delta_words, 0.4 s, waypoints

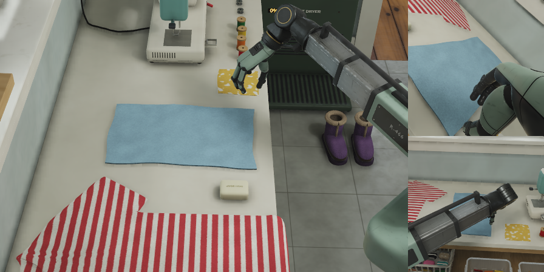R 152 1215 1591, -2 100 -1, -94 -2 -33, 36, tips 15 21 124, 24 72 125, 6 72 125, -10 40 66. Camera 1319, 1 66 75, 100 -1 0

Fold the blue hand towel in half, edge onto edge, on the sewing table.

R left 12 down 90 near 1 ccw 1 close 1t500500500i500500500m500499500r500499500
